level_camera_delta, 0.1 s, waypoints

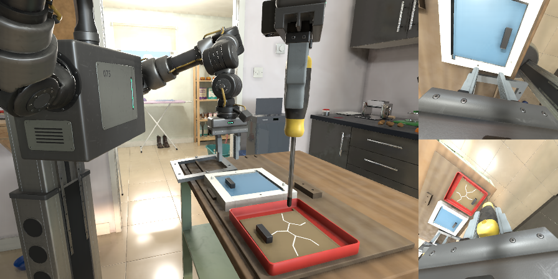R 110 20 314, 0 100 0, -38 0 -92, 32. L 57 220 708, 3 100 1, -96 3 -29, 42. Base. Camera 1216, 0 23 97, 100 0 0

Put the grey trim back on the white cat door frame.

R500500500499499500468 L499497587499501504500 B500500500
